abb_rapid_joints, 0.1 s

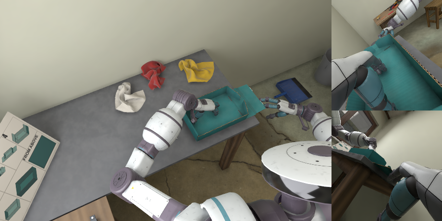R joints 34 43 -10 72 143 -65 -108, 662 -372 668, 41 69 -59, 31 50 81, 119, tips 21 -14 152, 29 130 153, 5 130 155. L joints 76 33 -58 99 74 -66 -31, 681 -8 761, 1 -2 -100, -15 99 -2, 110, tips 21 8 153, 30 -122 155, 6 -123 154. Torso joints 403. Base. Camera 47 354 2007, 51 -12 -85, -29 -96 -4
T_ROB_R: MoveAbsJ [34.1,42.8,-10.5,71.7,143.4,-65.4,-107.8], vmax, fine, tool0;
T_ROB_R: g_MoveTo 119.0;
T_ROB_R: Set_thumb [21.3,-13.8,151.8];
T_ROB_R: Set_index [29.5,130.1,153.4];
T_ROB_R: Set_middle [5.3,130.2,154.9];
T_ROB_L: MoveAbsJ [76.0,32.8,-57.5,99.1,73.7,-66.0,-31.4], vmax, fine, tool0;
T_ROB_L: g_MoveTo 110.2;
T_ROB_L: Set_thumb [21.1,8.0,152.7];
T_ROB_L: Set_index [29.8,-122.5,154.9];
T_ROB_L: Set_middle [6.2,-122.8,153.5];
Set_torso [403.4];
Set_base [0.0,0.0,0.0];

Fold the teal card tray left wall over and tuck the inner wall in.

T_ROB_R: MoveAbsJ [34.3,42.5,-10.6,71.4,143.2,-65.4,-107.8], vmax, fine, tool0;
T_ROB_R: Set_thumb [21.1,-13.5,151.7];
T_ROB_R: Set_index [29.6,130.5,152.9];
T_ROB_R: Set_middle [6.2,130.2,153.9];
T_ROB_L: MoveAbsJ [75.9,32.4,-58.1,98.2,73.5,-66.3,-31.7], vmax, fine, tool0;
T_ROB_L: g_MoveTo 108.8;
T_ROB_L: Set_thumb [21.0,5.9,153.4];
T_ROB_L: Set_index [29.7,-122.1,154.6];
T_ROB_L: Set_middle [6.0,-122.9,154.6];
